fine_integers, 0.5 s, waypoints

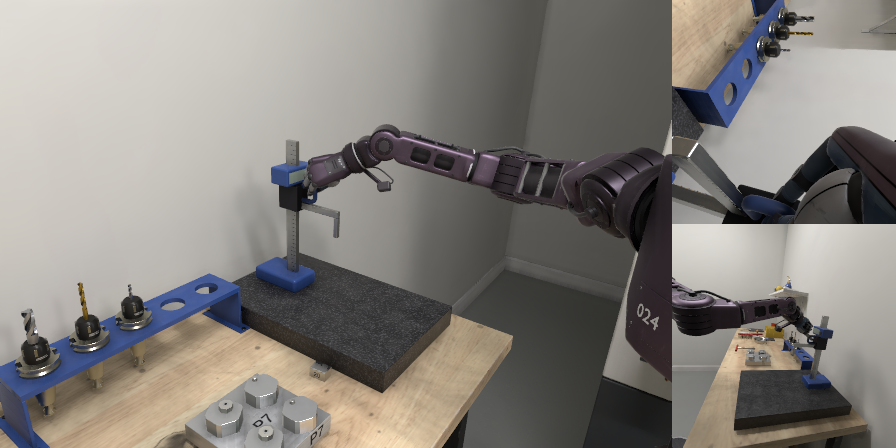R 435 -647 295, 33 -68 -66, 91 43 1, 0, tips 12 31 104, 14 41 105, 5 38 52, -9 36 47, -18 36 43. Camera 544 381 623, -15 -92 -36, -99 15 3
43547,-64686,29456,12657,19851,-5684,0,1152,3137,10411,1441,4094,10483,512,3801,5245,-851,3635,4695,-1836,3553,4264

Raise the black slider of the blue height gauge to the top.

42624,-61492,30221,12979,19799,-5729,4654,1326,-634,10291,1249,7746,10463,513,3631,5943,-849,3455,5121,-1786,3303,4514
